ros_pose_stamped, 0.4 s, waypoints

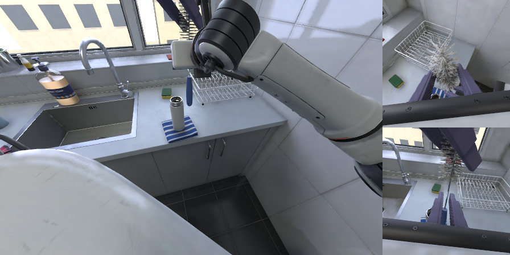R 504 266 348, 64 63 -43, 69 -73 -4, 15. L 533 272 442, 69 -22 -69, -20 -97 11, 53. Camera 139 41 500, 60 36 -72, 51 -86 0
right_pose: {position: {x: 0.5043, y: 0.2661, z: 0.3482}, orientation: {x: -0.790, y: -0.304, z: -0.490, w: 0.211}}
right_gripper: {position: 0.0147}
left_pose: {position: {x: 0.5333, y: 0.2718, z: 0.4422}, orientation: {x: 0.916, y: -0.072, z: 0.383, w: 0.091}}
left_gripper: {position: 0.0529}

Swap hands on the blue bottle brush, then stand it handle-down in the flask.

right_pose: {position: {x: 0.5000, y: 0.2618, z: 0.3512}, orientation: {x: -0.789, y: -0.306, z: -0.489, w: 0.210}}
right_gripper: {position: 0.0583}
left_pose: {position: {x: 0.5336, y: 0.2715, z: 0.4424}, orientation: {x: 0.916, y: -0.072, z: 0.383, w: 0.092}}
left_gripper: {position: 0.0135}
